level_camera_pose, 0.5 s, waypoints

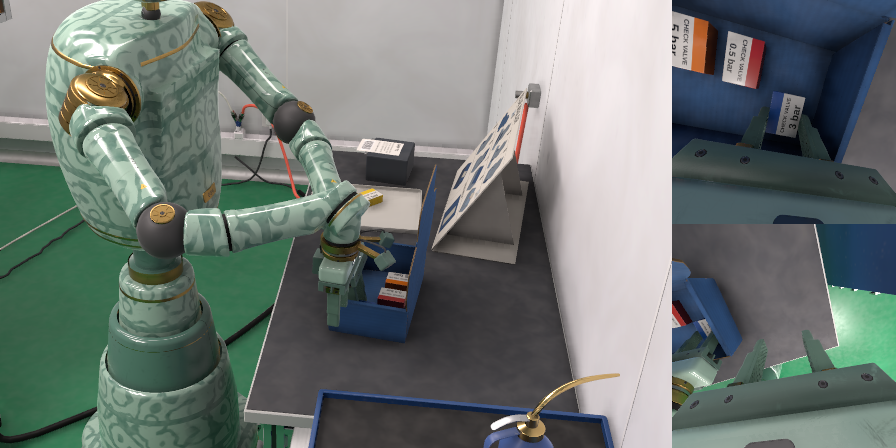R 29 909 1239, -1 100 1, -25 0 -97, 50. L 75 1027 1421, 24 97 -7, -23 -1 -97, 41. Base. Camera 1912, 1 51 86, 100 -3 0
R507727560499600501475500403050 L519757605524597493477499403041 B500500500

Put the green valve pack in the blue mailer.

L519758606524597493477498403052
